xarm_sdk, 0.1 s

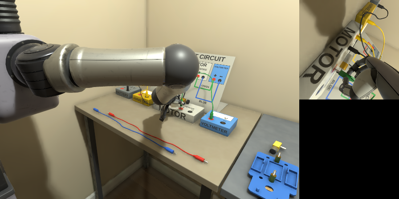R 590 -223 74, 78 -46 -42, 51 86 1, 2, tips 16 27 90, 16 47 91, 6 38 53, -8 37 46. Base. Camera -87 -581 404, 71 58 -39, 64 -77 1
arm.set_servo_cartesian([590.4, -222.7, 74.4, 179.2, 65.2, 148.4])
arm.set_gripper_position(25)
arm.move_thumb(15.8, 27.4, 90.0)
arm.move_index(15.8, 47.0, 91.2)
arm.move_middle(5.7, 37.8, 52.6)
arm.move_ring(-8.3, 36.7, 46.3)
base.move(0.0, 0.0, 0.0)

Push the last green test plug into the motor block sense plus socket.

arm.set_servo_cartesian([590.4, -222.7, 67.6, 179.3, 65.3, 148.5])
arm.set_gripper_position(0)
arm.move_thumb(16.2, 33.0, 87.8)
arm.move_index(16.7, 41.8, 88.2)
arm.move_middle(5.7, 37.7, 53.1)
arm.move_ring(-8.3, 36.7, 46.2)
base.move(0.0, 0.1, 0.0)
